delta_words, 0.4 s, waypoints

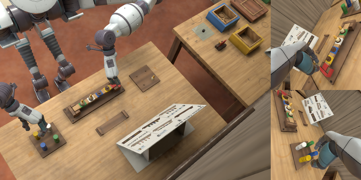R -307 1316 438, -1 95 -32, 97 -7 -23, 47, tips 21 24 153, 29 91 155, 6 92 154. L 68 1329 750, 28 96 3, -21 4 98, 7, tips 22 -43 153, 30 -71 154, 5 -69 155. Base. Camera 1449, 12 88 46, 99 -14 0

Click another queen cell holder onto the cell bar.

R right 0 tipaway 0 open 1t500500500i500501500 L left 74 down 8 near 53 tipaway 0 close 7t501487496i500507497m501505498
